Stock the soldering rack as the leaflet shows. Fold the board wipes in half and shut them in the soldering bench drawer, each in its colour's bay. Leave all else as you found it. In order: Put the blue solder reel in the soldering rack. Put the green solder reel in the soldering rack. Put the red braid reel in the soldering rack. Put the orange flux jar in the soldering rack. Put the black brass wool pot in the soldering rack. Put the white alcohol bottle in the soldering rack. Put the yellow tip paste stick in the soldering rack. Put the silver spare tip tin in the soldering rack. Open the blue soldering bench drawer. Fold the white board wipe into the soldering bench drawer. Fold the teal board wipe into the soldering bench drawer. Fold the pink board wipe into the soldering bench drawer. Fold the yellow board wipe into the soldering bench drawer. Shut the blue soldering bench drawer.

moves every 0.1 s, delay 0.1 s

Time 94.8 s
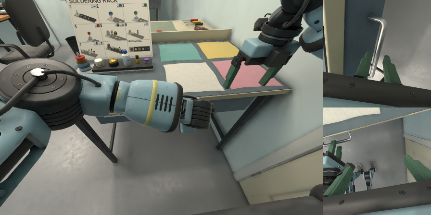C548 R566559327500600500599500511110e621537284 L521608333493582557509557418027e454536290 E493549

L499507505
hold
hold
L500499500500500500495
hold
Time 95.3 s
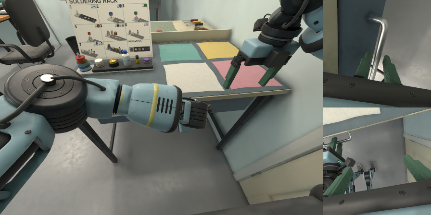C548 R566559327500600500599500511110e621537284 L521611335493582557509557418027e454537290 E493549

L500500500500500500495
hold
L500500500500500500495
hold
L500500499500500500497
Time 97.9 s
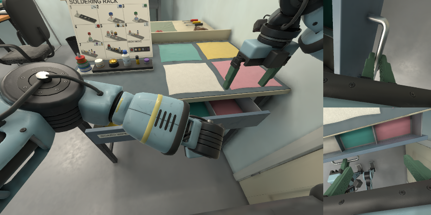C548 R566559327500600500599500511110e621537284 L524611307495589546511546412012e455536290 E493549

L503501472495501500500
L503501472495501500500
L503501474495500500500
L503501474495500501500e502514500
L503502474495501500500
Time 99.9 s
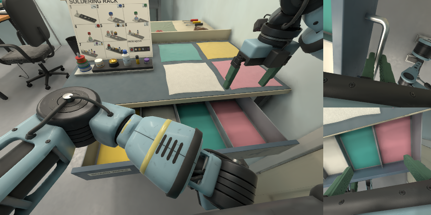C548 R566559327500600500599500511110e621537284 L528611276497596529512529405012e458548289 E493549

L500502496
L501502492498500500500
L501502489497500500500
L501501491497501500500
L501501494
hold
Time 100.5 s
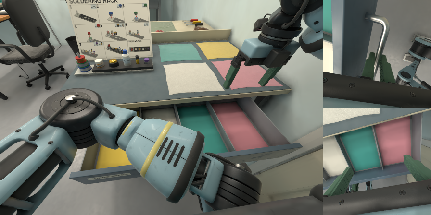C548 R566559327500600500599500511110e621537284 L528611272497596526512526404012e459549289 E493549

hold
hold
L500501497
L501501494498501501500
L501501491
L501502492498501500500e501510498
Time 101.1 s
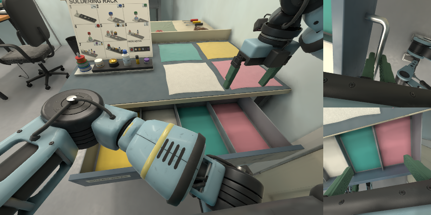C548 R566559327500600500599500511110e621537284 L528611270497597525512525404012e460549288 E493549

L500502495498501500500e500510498
hold
hold
L500501497
L500501494498500501500
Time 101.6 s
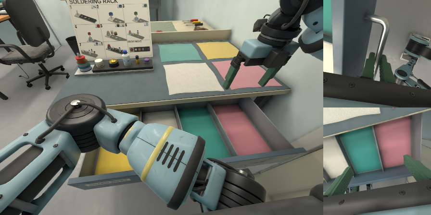C548 R566559327500600500599500511110e621537284 L528611268498597524512524404012e460552288 E493549

L501501492e503508498
L501501493498501500500e501511498
L500501495498501500500
hold
hold
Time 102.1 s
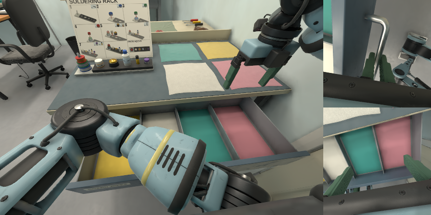C548 R566559327500600500599500511110e621537284 L529611266498598522512522403012e460554287 E493549

L500501496
L500501493498500501500
L501501492e502508498
L501501493498501500500e501511497
L501501495498501500500
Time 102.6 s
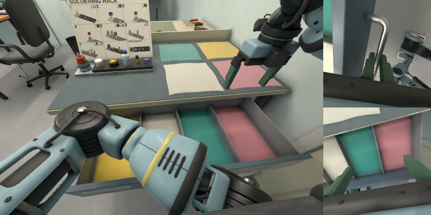C548 R566559327500600500599500511110e621537284 L529611263498598520512521403012e461557287 E493549

hold
hold
L500501496
L501501493498501500500
L501501492e501508498
L501501493498501500500e501511497
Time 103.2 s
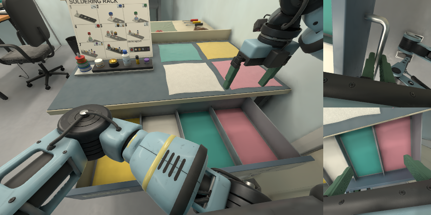C548 R566559327500600500599500511110e621537284 L529611261498598519512519403012e462559286 E493549

L500501495
hold
hold
L500501499499500501515
L500501499499500501514
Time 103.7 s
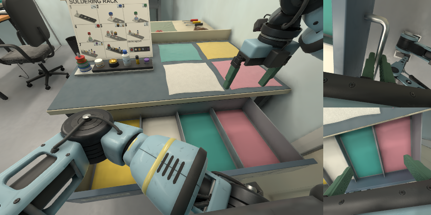C548 R566559327500600500599500511110e621537284 L529611259498598518512518402015e462561285 E493549

L500501500
hold
hold
hold
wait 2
R500495500e499497500 L500496500e499501498
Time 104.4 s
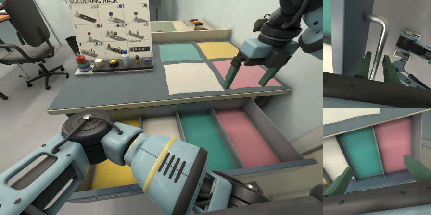C548 R566559327500600500599500511110e621537284 L529612259497599517512517402026e462561285 E493549

R500487500e499490499 L500488500e498499495
R500480499e499481498 L500481500501501500500e498493494
R500475499501500500500e498477498 L500476500e499489494
R500474500e498477499 L500474500e499487495
R500478500e498479499 L500478500e499487495
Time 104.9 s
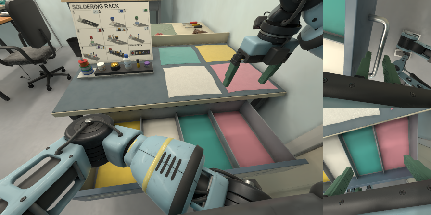C548 R566557329500600501599500511110e620535286 L529610262498598518511518402026e461565285 E493549

R500480500e498480499 L500480500e499486495
R500480500e498479499 L500479500e499485495
R500479500e498478499 L500479500e499485495
R499479500e498478499 L500479500e499486495
R500483501499500500500e499480498 L500482500e498489494
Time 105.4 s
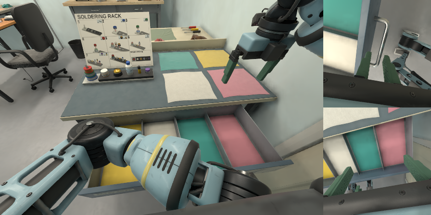C548 R566557332500600501599500511110e619535288 L529610265498598518511518402026e460569285 E493549

R500490501e500485498 L500489500e497494493
R500498501 L500497500499499500500e498501495
R500501500
L500500500500500500500
hold
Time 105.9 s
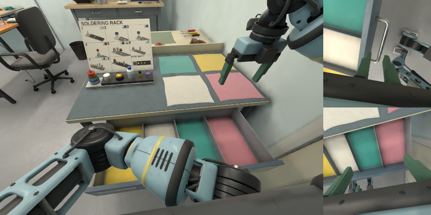C548 R565560334500600500599500511110e619538289 L528612266497599517512517402026e460574285 E493549

hold
R499500500 L497499501500499500500
R497500500500499500500e500495500 L494499502500497500504e494493505
R494501500500498500500e499493500 L490499503500495499500e490487508
R492502501500497500496e499493501 L485498504500493499500e485484509
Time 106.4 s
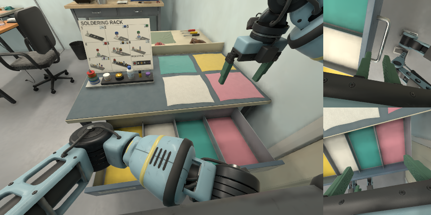C548 R565559334500600500599500512110e618536289 L527612267497598517514517403030e457571287 E493549

R489503501501495500500e497493502 L479497506500490499500e480483510
R487503501501494500500e496491502 L475496507499487499500e475483510
R484504501501494501500e495490503 L470496508499484498500e469479510
R482505501501493501495e494490504 L467496509500483498505e467473509
R481506501500492500500e492490504 L466495510500483499500e467472507
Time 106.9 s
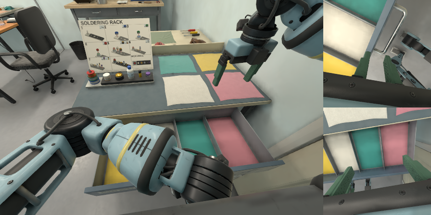C548 R558561334499600501598500522101e616531290 L514610270496599516537516409030e443560292 E493549

R482505501501493500497e492490505 L466495510499483499500e464478504
R483505501501493501500e491495505 L466495510499482498500e463490499
R482505501501493501497e490499507 L466495510499482498500e461497496
R482505502501493501500 L466495510499483498500
R482505502501493500500 L466495510500483499500
